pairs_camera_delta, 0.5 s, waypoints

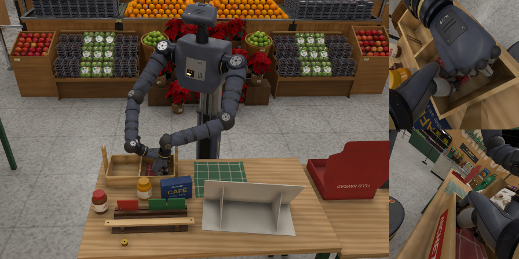R -158 185 1872, 41 74 53, 91 -37 -19, 0, tips 14 36 125, 24 48 125, 7 49 126, -10 42 56, -22 41 51. L -151 239 1793, 42 75 52, 91 -38 -19, 0, tips 15 -39 126, 25 -50 126, 8 -51 127, -10 -43 56, -21 -41 50. Base. Camera 1231, 2 -83 -56

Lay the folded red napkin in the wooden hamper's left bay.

R: position x=+0 y=+1 z=+0 rotation rx=+0.1 ry=+0.0 rz=+0.0 grip=+23 thumb thumb_x=+1 thumb_y=-8 thumb_z=-1 index index_x=+0 index_y=+19 index_z=+1 middle middle_x=-1 middle_y=+18 middle_z=-1 ring ring_x=+0 ring_y=-3 ring_z=+8 little little_x=+1 little_y=-2 little_z=+7 | L: position x=+0 y=+1 z=-1 rotation rx=+0.4 ry=-0.3 rz=-0.1 grip=+24 thumb thumb_x=+0 thumb_y=+11 thumb_z=-1 index index_x=-1 index_y=-17 index_z=+0 middle middle_x=-2 middle_y=-14 middle_z=-1 ring ring_x=+0 ring_y=+4 ring_z=+8 little little_x=+0 little_y=+2 little_z=+7 | base forward=+0 left=+0 turn_left=+0.0
